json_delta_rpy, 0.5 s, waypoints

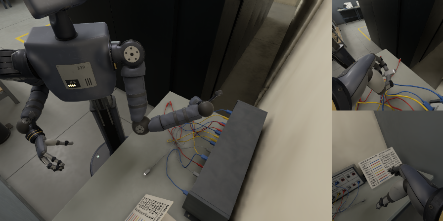R 315 -116 242, 22 86 -46, 97 -14 20, 96, tips 15 -12 123, 21 106 124, 4 106 125, -13 107 122, -28 104 102. L 137 573 198, -22 46 -86, 91 42 -1, 5, tips 19 -33 107, 18 -60 109, 7 -45 63, -10 -43 56, -22 -42 51. Base. Camera 749 209 979, -62 16 -77, 22 98 3

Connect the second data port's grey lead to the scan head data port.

{"right": {"position": {"x": 0.0, "y": 0.1, "z": -0.2}, "thumb": {"thumb_x": -0.1, "thumb_y": 0.1, "thumb_z": 0.0}, "index": {"index_x": 0.0, "index_y": -0.1, "index_z": 0.0}, "middle": {"middle_x": 0.0, "middle_y": -0.1, "middle_z": 0.0}, "ring": {"ring_x": 0.0, "ring_y": -0.1, "ring_z": 0.0}, "little": {"little_x": 0.0, "little_y": -0.1, "little_z": 0.1}}, "left": {"position": {"x": 20.7, "y": -8.9, "z": 2.5}, "rotation": {"roll": -0.2, "pitch": -0.8, "yaw": -8.6}, "grip": 0.00, "thumb": {"thumb_x": 1.0, "thumb_y": -23.0, "thumb_z": -16.0}, "index": {"index_x": 6.0, "index_y": 24.0, "index_z": -19.0}, "middle": {"middle_x": 0.0, "middle_y": -0.1, "middle_z": 0.0}, "ring": {"ring_x": 0.0, "ring_y": -1.0, "ring_z": 0.0}, "little": {"little_x": 0.4, "little_y": 0.0, "little_z": 0.0}}}
